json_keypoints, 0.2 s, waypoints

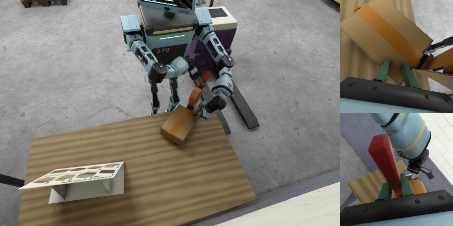R 392 165 239, 92 28 -28, 38 -46 80, 22. L 554 56 120, -19 -54 -82, -94 34 -1, 35. Base. Camera 1065 -351 1115, -49 21 -84, 30 95 5
{"right": {"points": [281.5, 130.8, 272.5, 383.8, 174.3, 222.7, 399.7, 155.1, 256.3]}, "left": {"points": [577.1, 121.0, 218.1, 528.2, 65.6, 119.6, 580.4, 46.7, 119.9]}, "base": [0.0, 0.0, 0.000]}

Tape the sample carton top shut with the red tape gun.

{"right": {"points": [291.0, 125.8, 262.5, 398.6, 161.3, 221.7, 405.9, 152.3, 238.2]}, "left": {"points": [577.4, 119.9, 209.9, 527.8, 65.8, 110.9, 580.4, 46.9, 110.6]}, "base": [0.1, 0.0, 0.000]}
